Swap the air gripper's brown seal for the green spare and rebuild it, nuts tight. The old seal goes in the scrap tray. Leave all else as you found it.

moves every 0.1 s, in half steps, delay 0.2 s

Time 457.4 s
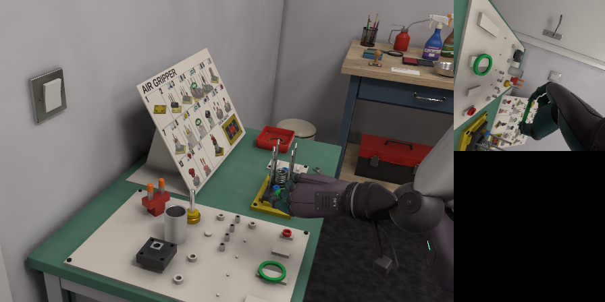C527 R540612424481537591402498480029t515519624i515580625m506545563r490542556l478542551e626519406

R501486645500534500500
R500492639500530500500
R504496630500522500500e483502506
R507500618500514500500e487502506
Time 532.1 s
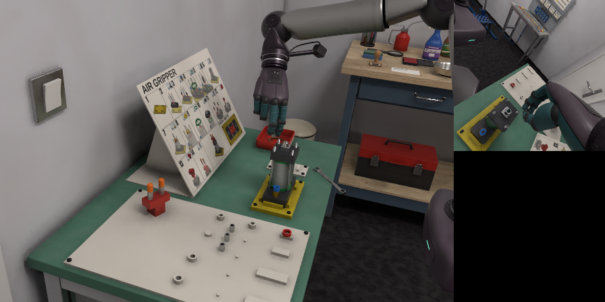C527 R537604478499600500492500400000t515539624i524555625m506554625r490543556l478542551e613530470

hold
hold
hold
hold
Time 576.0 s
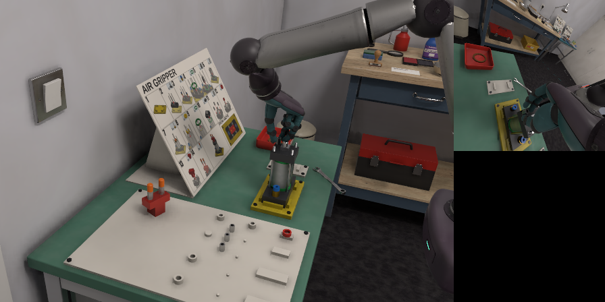C527 R540613483499600500590501543013t514533625i524561625m506560625r490543557l478542552e596530448

Rm500501500r500501505l501499504
hold
Ri500501500l500500502
Rr500500502l500500502
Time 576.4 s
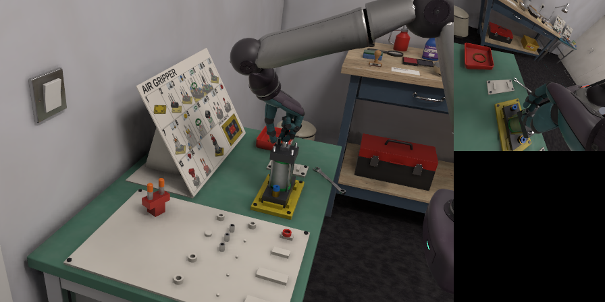C527 R540613483499600500590501543014t515533625i524561625m506561625r490541563l479539557e596530448

Rl500500501
R502496500500492500500
R502488500500476498500r500499501
R504478501498448498500e533478492
R504474501498410498500e565462484
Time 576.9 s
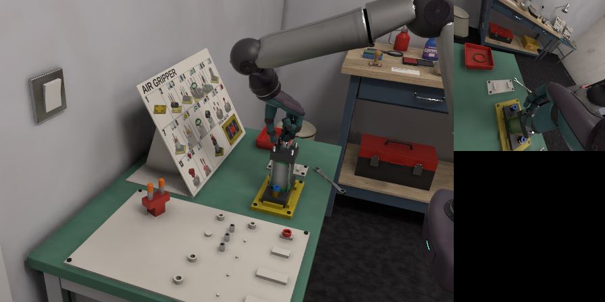C527 R540613483499600500590500545014t515532625i524562625m506562625r490541565l479539560e597529447

R504474501500380500500e592450478
R504482501500360500500
R504490499502352500500
R504496499502352500500
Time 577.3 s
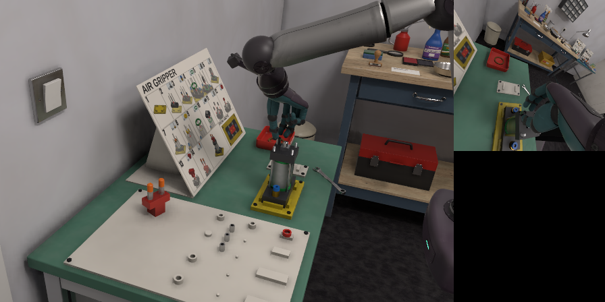C527 R540609483500600499558501581014t515532625i524562625m506562625r490540566l479539560e609522444

R504498499502356500500
R504498499502366502500
R504498499500378502500
R504496501500392502500
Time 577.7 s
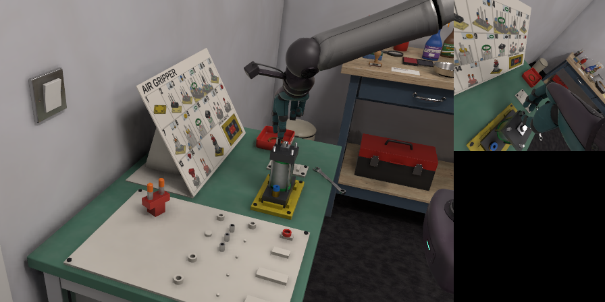C527 R540609483501600499482501598014t515532625i524562625m506562625r490540566l479539560e627517439

R502496500499406504500
R502496502501414504500e533498508
R501496504501420504500
R501496506501420504500e521502537
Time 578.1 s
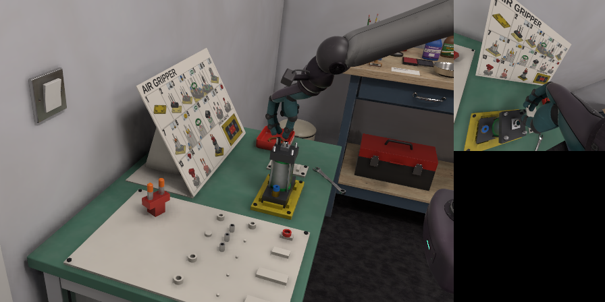C527 R541609482502600499430502572014t515532625i524562625m506562625r490540566l479539560e635515437

R501496506499420504500
R499496506499420504500
R499502504499410504500
R500510502500396502500e518534629
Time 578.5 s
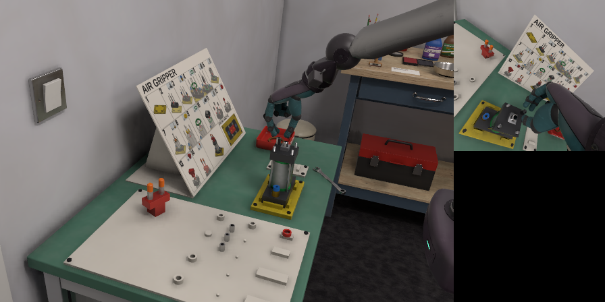C527 R541609483502600500407502536014t515532625i524562625m506562625r490540566l479539560e638516443

R500516502499392504500e517548649
R500520502498398504500
R502518502498424504500
Rt500503500i500498500m500498500
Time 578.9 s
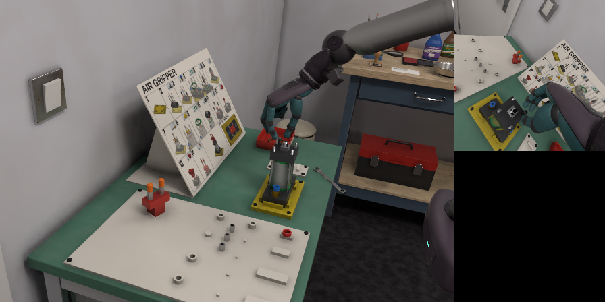C527 R540611483501600500402501482014t515532625i524562625m506562625r490540566l479539560e640522464

R502506500500480502500t500506500i500495500m500496500
R502500498500492500500m500496500
Rt500506500i500495500m500495500
Rt500502500i500495500m500495500
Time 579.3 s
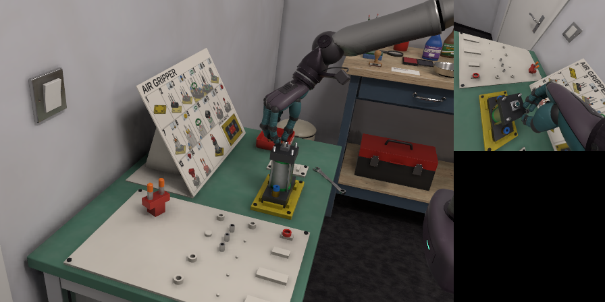C527 R540613483500600500409500458008t515536625i524559625m506559625r490540566l479539560e640526472

Rt500501499i500494500m500495500
Rt501504499i499499500m501500500
Rt501510498i499498499m500499499r500500499
Rt502514496i499497498m500497498r500500497l500500497
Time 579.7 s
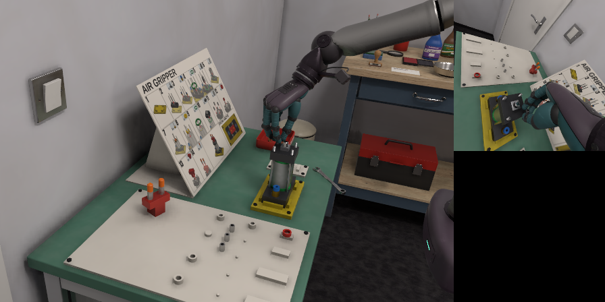C527 R540613483500600500410500457003t514537625i525554626m506555626r490540566l479539560e640526472

Ri499496498m499495498l501500497
Rt502513495i498495498m500495497r500500497
R500498498500522500500m500494497r500500497l501501498
R500498498500552500500m500495497l500500498
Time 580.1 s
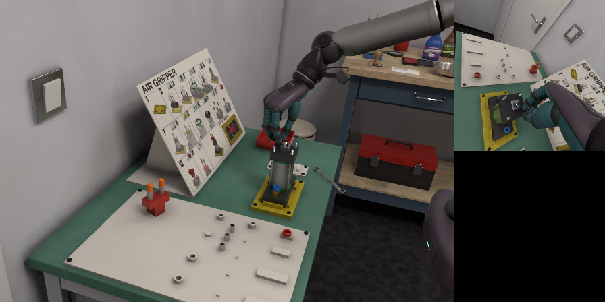C527 R541613483500600500410500457000t515540625i524555625m506555625r491540563l479539557e640526472

R500498498500572500500t501513496i499494498r500500497l500500498
R500498498502578500500r500500497l500500498
R500498498502572502500
R500498498502566502500i499495498r499501497l500501498
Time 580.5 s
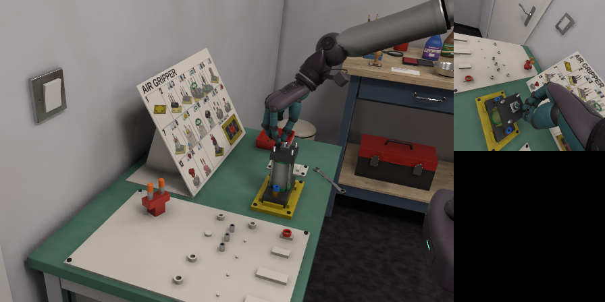C527 R541613483501600499402501482000t515539625i524555625m506555625r491540560l479539555e639520461

R502498498500562500500
R502498500500560500500
R500498500500558500500r500501499l500501499
R500498500502558500500
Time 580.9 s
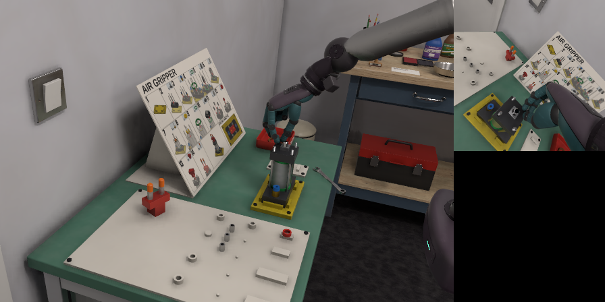C527 R541613483501600499402501518000t515540625i524554625m506555625r490541557l478541552e637517448

R500498500502556500500
R500498500502556500500r500501499l500501499
R500498500502556502500
R500498500502558500500
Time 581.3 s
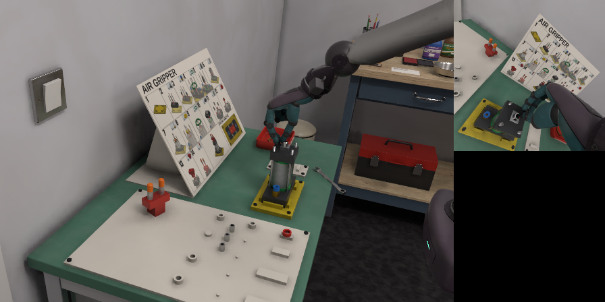C527 R541613483501600499412501548000t515540625i524554625m506555625r490542557l478541552e635516440

R500498500502558500500
R500498502502560500500
R500498502502562500500
R500498502502566500500
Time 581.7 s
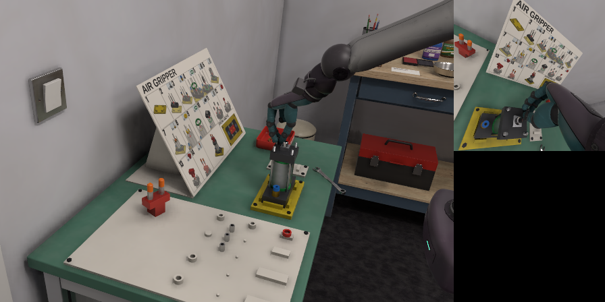C527 R541613482501600499431501573000t515540625i524555625m506556625r490542556l478542551e632516438

R500498502502576500500
R500498502502586500500
R500498502500604500500
R502498502500622498500t506512496m500493497r500501500
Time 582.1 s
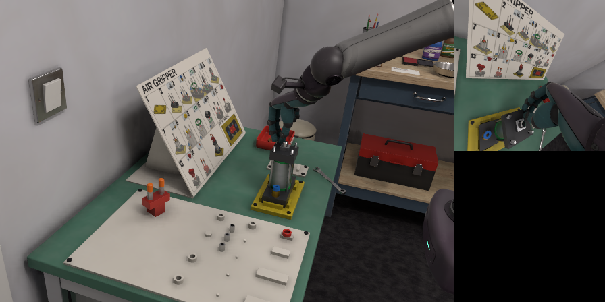C527 R540613482500600499463501593000t512541624i524554625m506556625r490542556l478542551e626517439

R502500502500636498500e389538532
R502500502502646498500
R502500502502652498500
R502500502501652496500t503512496i499496498m499495498
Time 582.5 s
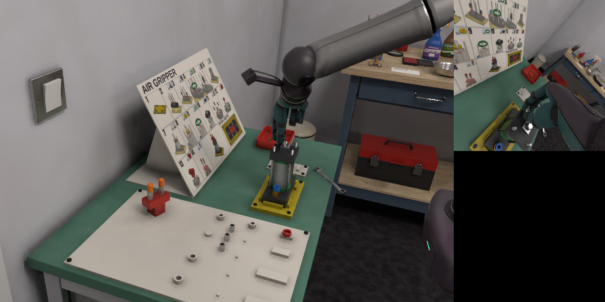C527 R540613482499600499527501596000t514540625i524554625m507555625r490543556l478542551e611521444

R502498502501620496500t501505498i499498499m500498499
R504498502499574496500t500499500i500501500m500501500
Rt500497500i500503500m501503500
Rt500496500i500505500m500505500
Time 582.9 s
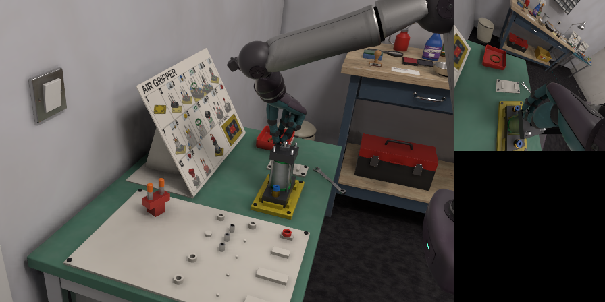C527 R539613483500600500586500552001t514539625i524555625m506555625r490543556l478542551e597529447

R504500501t501493500i500507500m500508500r500499502l500499501
R502500500500502500500t501494499m500504500r500499504l501498505
Rt501497499i500502500m500501500r500497505l501497505
Rr500498506l500499504
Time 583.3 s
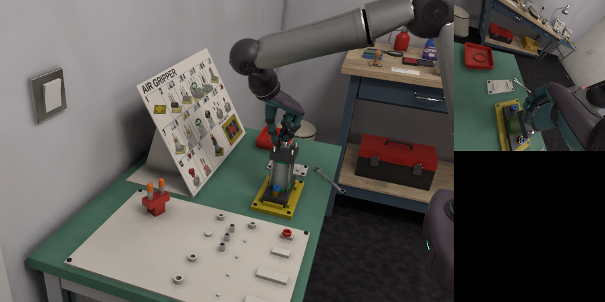C527 R540613483500600500590500543013t514533625i524561625m507562625r490542557l478542551e596530448

Ri499499500r500500504l500500502
Rr500501504l500500502
Rr500500502
Rr500500502l500500502
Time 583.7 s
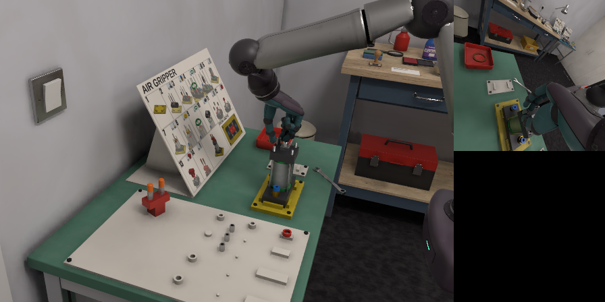C527 R540613483500600500590500543015t515532624i524561625m507561625r490541563l478540556e596530448

Rr500499501
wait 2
R504492501500486500500l501499501
R504482499500468502500
R504474499500432502500e552466487
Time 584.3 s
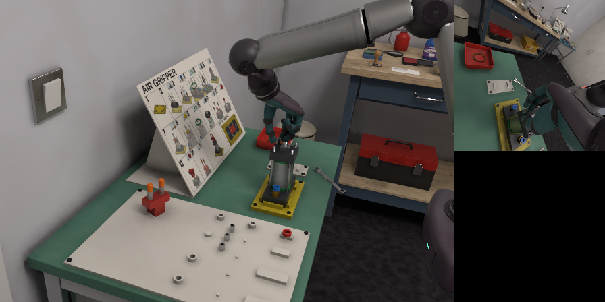C527 R540613483500600500590500544015t515532624i523561625m507561625r490540566l478540559e596530448

R504472499500398502500e579454480
R504478501500370500500e602448475
R504486499502356500500e615448470
R504492499502352500500
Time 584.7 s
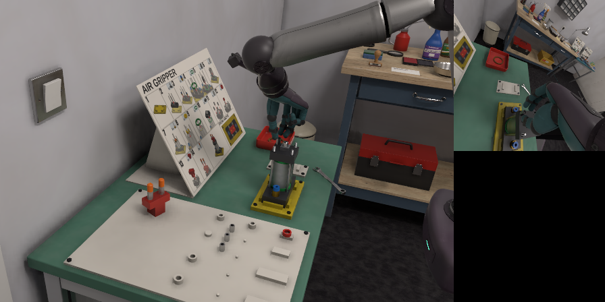C527 R540609483499600499560501580015t515532624i523561625m507561625r490540566l479539560e606524445

R504496499502352500500
R504498499502360500500
R504498499502370502500
R504498499502384502500
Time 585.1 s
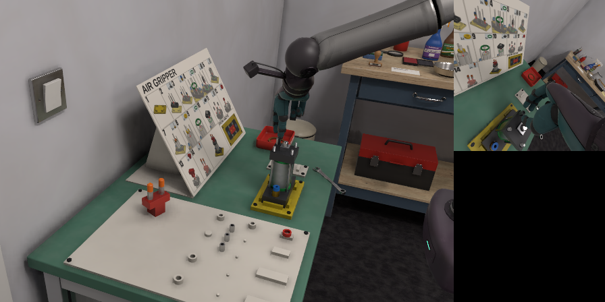C527 R540609483501600499484501599015t515532624i523561625m507561625r490540566l479539560e625517440

R504498501502398502500
R502496502501410504500e539496497
R501496504501418504500
R501496506501424504500e523502525
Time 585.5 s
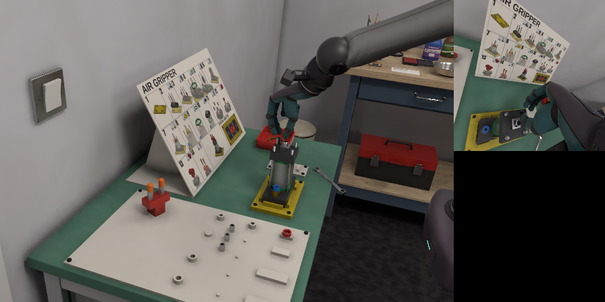C527 R541609482502600499431502573015t515532624i523561625m507561625r490540566l479539560e634515437

R501496506502426502500
R501498504500424502500
R499498504500420502500
R500504502499406504500
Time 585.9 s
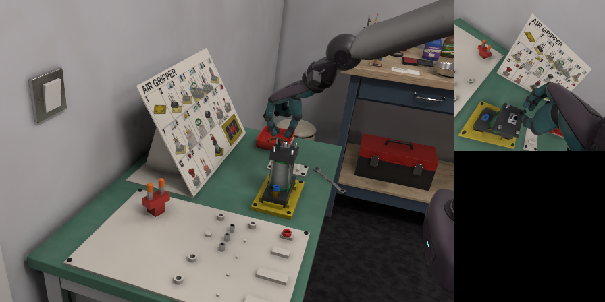C527 R541609482502600500408501539015t515532624i523561625m507561625r490540566l479539560e637516441

R500512502499394504500e519534636
R500516502498392504500
R499520504498402504500
R502516502499430504500
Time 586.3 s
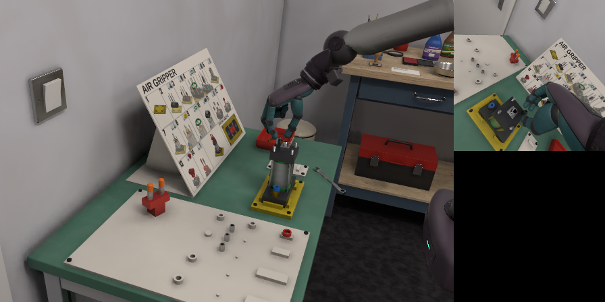C527 R541611483501600500401501486015t515532624i523561625m507561625r490540566l479539560e640520459

hold
hold
R502502498500494500500
R502500500
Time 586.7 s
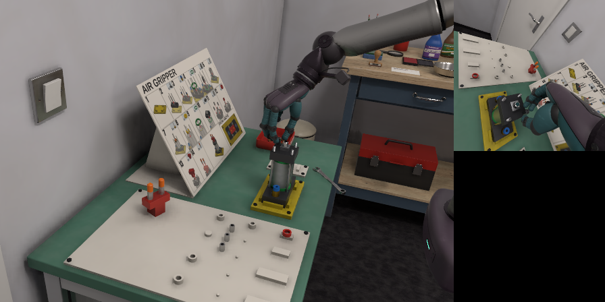C527 R540613483499600500409500458015t515532624i523561625m507561625r490540566l479539560e640525471

hold
hold
hold
Rt500503500i500496500m500496500
hold
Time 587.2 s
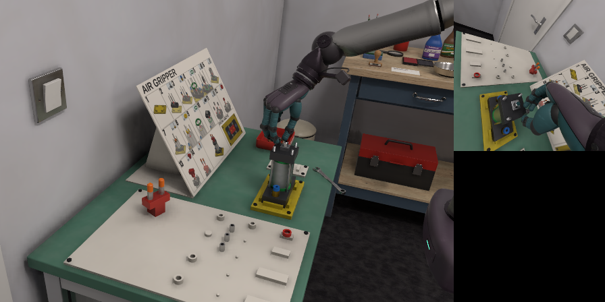C527 R540613483500600500410500457015t515532624i523561625m507561625r490540566l479539560e640525472

Ri500495500m500496500
Rt500503500i500495500m500495500
Ri500495500
Rt500503501i500500499m499500500
Rt500503501i500501500
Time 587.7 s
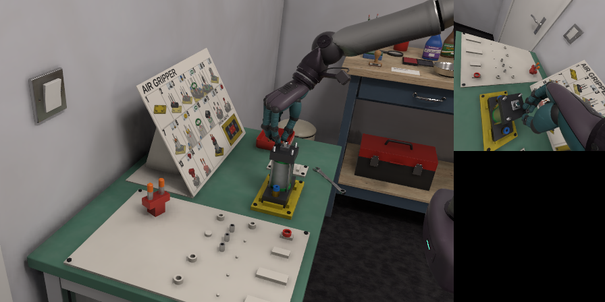C527 R540613483500600500410500457006t515535624i524556626m507556625r490540566l479539560e640525472

Rt500501499i500497499m500498499
Rt501505498i499494499m500495499r500500499l500500499
Rt501506497i499493498m500494498r500500497l500500497
R502500498500514500500i499495499l501500497
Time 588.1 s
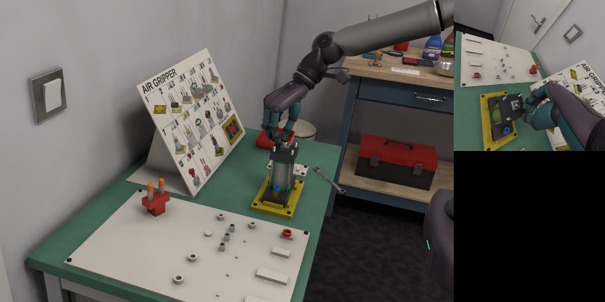C527 R540613483500600500410500457004t515537624i524555626m506556625r490540566l479539560e640525472

R502500498500544498500t501507498m500495498r500500497
R502498498500568498500r500500497l501501497
R502498496500578500500
R502498496500574502500t501508497i499496498r500500497
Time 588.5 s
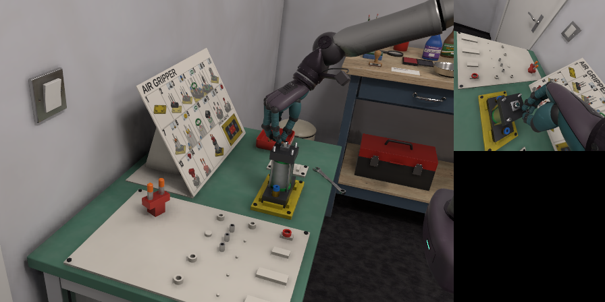C527 R540613483500600500405500468002t515538624i524553626m506555625r491540562l479539556e640522466

R502498498502568502500t501510497i498495498m499494497r500500497l500500498
R502498498502562500500l500500498
R502498498500560500500r499501498l500500498
R502498498500558500500l500501498
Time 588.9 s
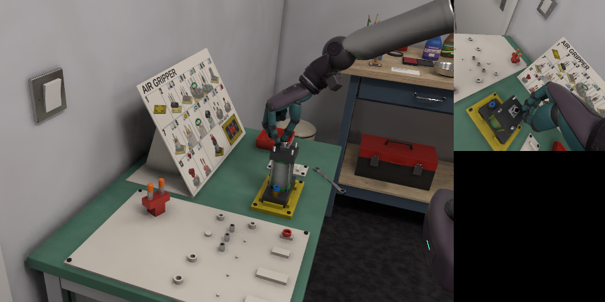C527 R540613483500600500400500508001t515538624i524553625m506554625r491540559l479540553e637517451

R502498498500558500500
R502498498500556500500i499494498r500501499
R502498498500556500500
R502498498502558500500
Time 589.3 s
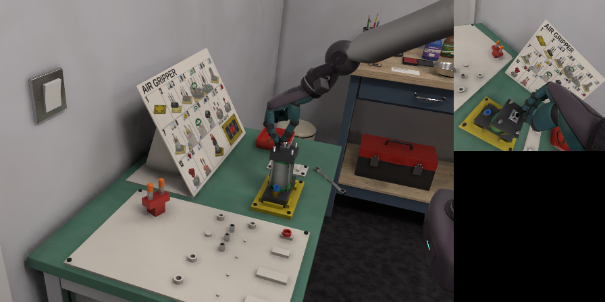C527 R540613483501600500408501539000t515538624i524553626m506554625r490541557l479541551e635516442

R502498498502558500500r500501499l500501500
R502498498502558500500
R500498500502558502500
R500498500502560500500
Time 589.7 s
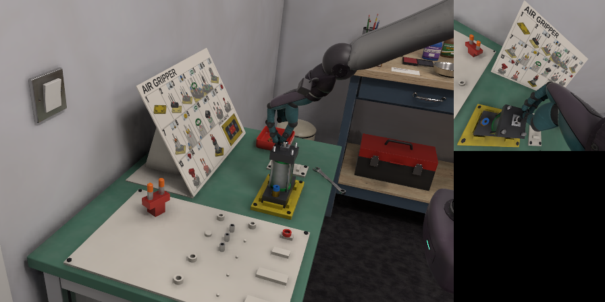C527 R540613483501600499424501566000t515539624i524553626m506555625r490542557l478541551e633516438

R500498500502564500500m500493497r499501499
R500498500500572500500
R502498500500584500500
R502500498500600500500
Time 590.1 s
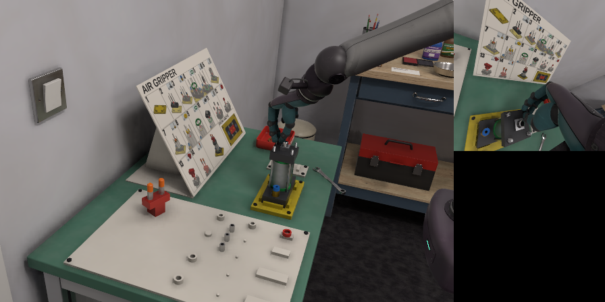C527 R540613482500600500450500587000t513539623i524553625m506555625r490542556l478542551e629516439

R500500498502618500500e412526527
R500500498502632498500
R500500500500642498500
R502500500500648498500
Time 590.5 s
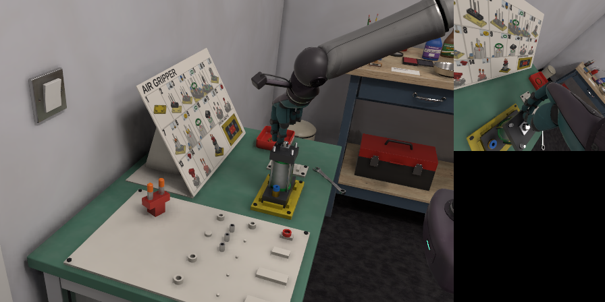C527 R540613483500600500503500600000t514538624i524552625m506554625r489543556l478542551e616519442

R502500498500652498500t504509497m499493497
R502500498500632498500
R502498498500588498500
R502498498498546498500
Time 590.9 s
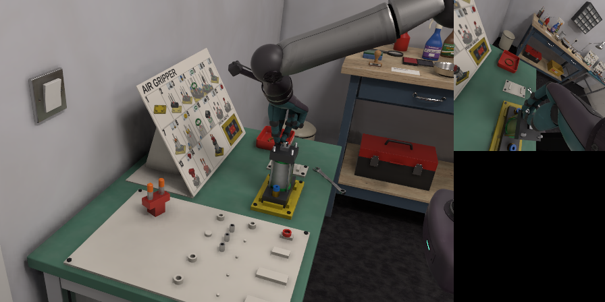C527 R540613483499600500574500567000t514538624i524552625m506554625r489543556l478542551e599528446

Rt502507498m500495498
Rt501505498i498495498m500497498
Rt501507498m500496498
Rt502508498i498494498
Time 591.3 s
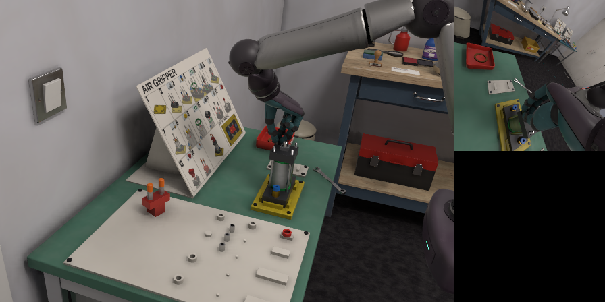C527 R540613483501600500590499543000t515538624i524553626m505552625r489543556l478542551e595530448

Rt502509497
Ri498493497
Rt501505499i499496499m500497499
Rt500501500i500499500m500499500
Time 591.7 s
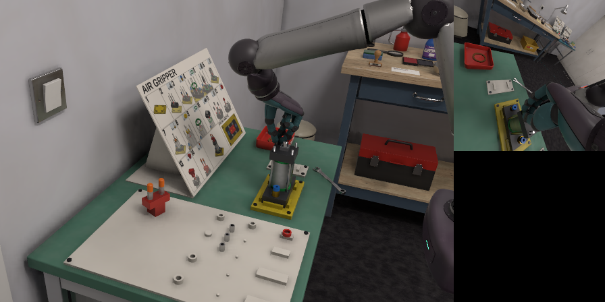C527 R540613483501600500590499543001t515537624i524554626m506553625r489543556l478542551e595530448

Rt500498500i500502500m500502500
Rt500496500i500505500m500504500
Rt500494500i500510500m500507500r500499502l500499501
Ri499509499m500508500r500499504l501498503
Rt500498500m501505500l501497504
Ri500500499r500499506l501499505
Ri500498500
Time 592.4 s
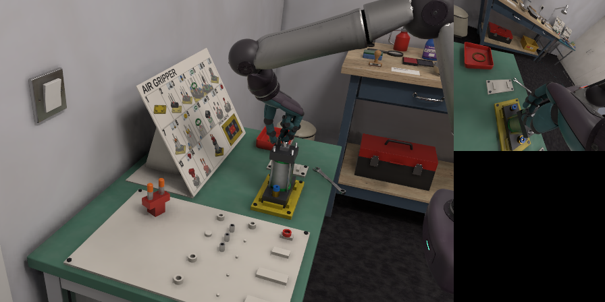C527 R540613482501600500590499543015t515532624i524563625m506561625r490542558l478540553e595530448

Rr500500503l500499503
Rr500500502l500500502
Rr500500502l500500502
hold
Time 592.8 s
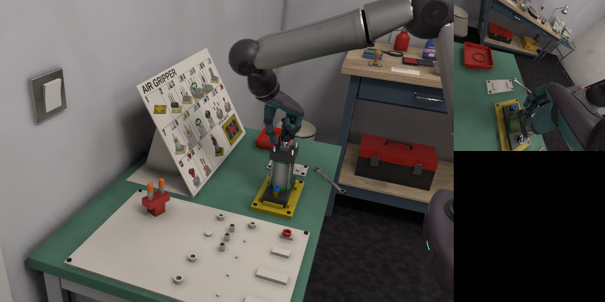C527 R540613482501600500590499543015t515532624i524561625m506562625r490541565l478539559e595530448

hold
R502486500r500499501
R502472500
R504462501
R504462501
R504474501
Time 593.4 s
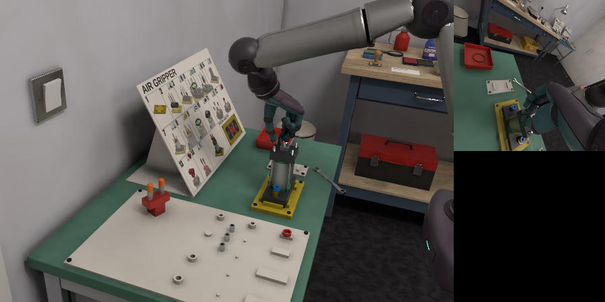C527 R540611482501600500590500543015t515532624i524561625m506562625r490540566l478539559e596530447

hold
R502494500
hold
hold
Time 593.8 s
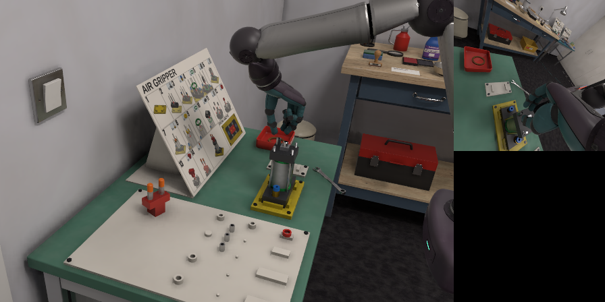C527 R540607482501600500590500543015t515532624i524561625m506562625r490540566l478539559e597529447

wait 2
R500498498500484500500t500499500i500501500m500501500e510494503
R499496494500466500500
R498494488500440502500
R496492481500416502500
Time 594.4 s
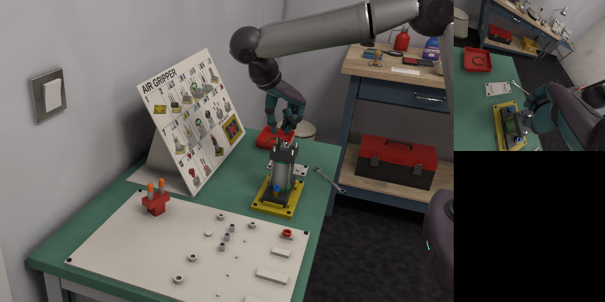C527 R540607482501600500589499546016t515532624i524562625m507562625r490540566l478539559e598528447

R495490477500394502500
R493488473502380500500
R494488471502372500500
R492490471502370500500
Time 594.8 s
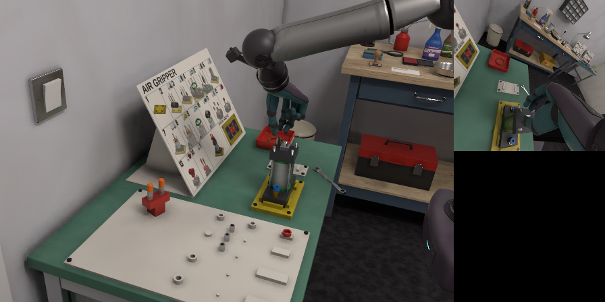C527 R539606479500600499559501581017t515531624i524562625m507563625r490540566l478539559e609522443

R492492471502368500500
R492492471502368502500
R492492469502368502500
R490492466500372502500
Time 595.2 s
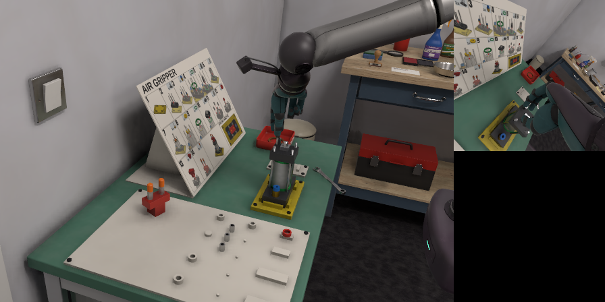C527 R537605475500600500491500600017t515531624i524562625m507563625r490540566l478539559e625517438

R490494468502384502500
R489494474502398502500
R489496478501408504500
R490496481499414504500
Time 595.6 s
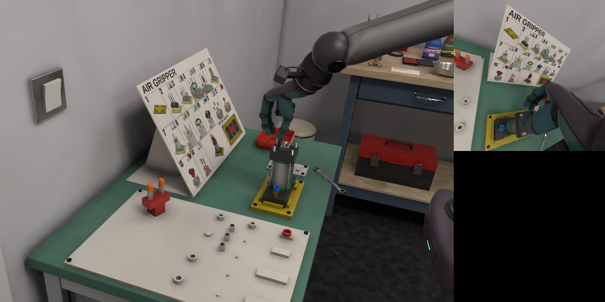C527 R535604469501600500430501571017t515531624i524562625m507563625r490540566l478539559e635515434

R488498482499418504500
R488498482499420504500
R486500480500414502500e484506542
R485500478500404502500
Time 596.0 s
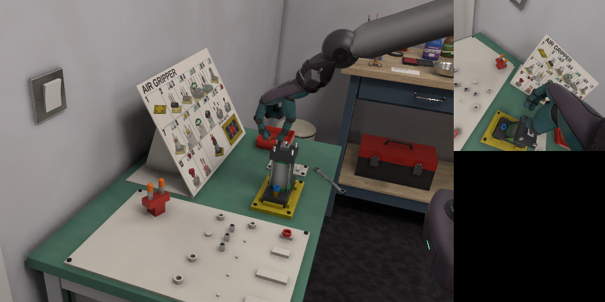C527 R533604466501600501405501531017t515531624i524562625m507563625r490540566l478539559e636515435

R483504474498394502500
R475510462498384502500
R468520453498376502500
R462530447498370502500
